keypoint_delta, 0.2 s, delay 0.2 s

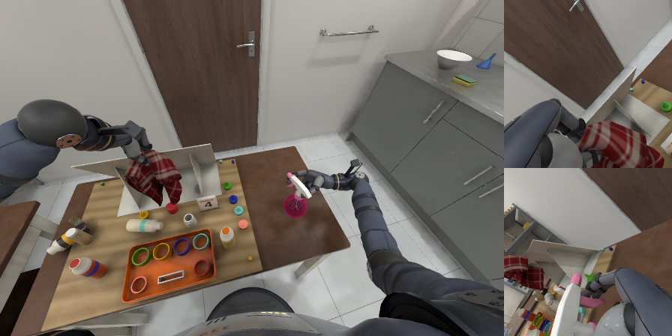R 165 564 371, -83 10 -54, -53 12 84, 59, tips 14 11 124, 24 80 126, 6 90 125, -10 41 57, -21 41 52. L -286 370 335, 0 100 0, -1 0 -100, 0, tips 17 -37 124, 23 -52 126, 4 -49 126, -13 -47 122, -27 -49 110. Base. Camera 701, 0 77 64, 100 0 0

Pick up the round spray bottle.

R503469495492493514513508482t502510499i499492499m500494500r499501498l500501498 L500500500t500478491i497514494m501508496r500500500l500499500 B500500500
